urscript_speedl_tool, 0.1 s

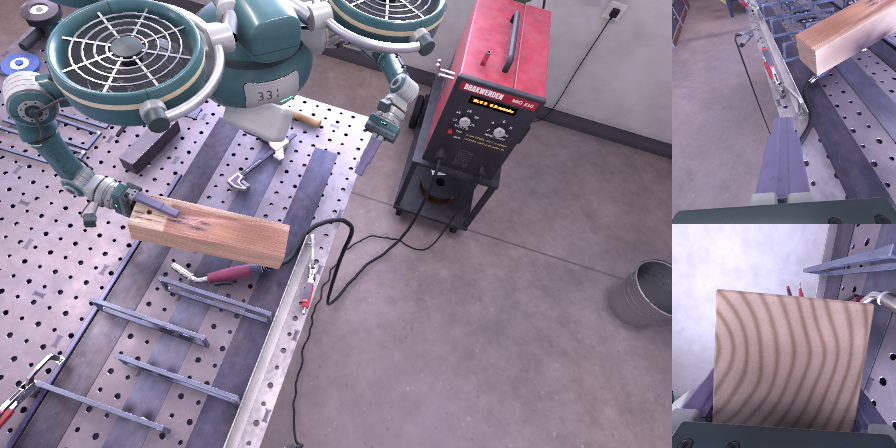R -279 908 515, 93 17 -31, -17 98 2, 74. L 156 873 673, -42 54 -73, -87 0 49, 0. Camera 1071, 9 86 50, 99 -11 0

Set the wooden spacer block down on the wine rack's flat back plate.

speedl(in_tool([-0.162, 0.081, 0.003, 0.07, -0.18, 0.02]), a=5) # right
rq_move(52) # right
speedl(in_tool([0.033, 0.134, 0.127, -0.61, -0.09, 0.32]), a=5) # left
rq_move(255) # left
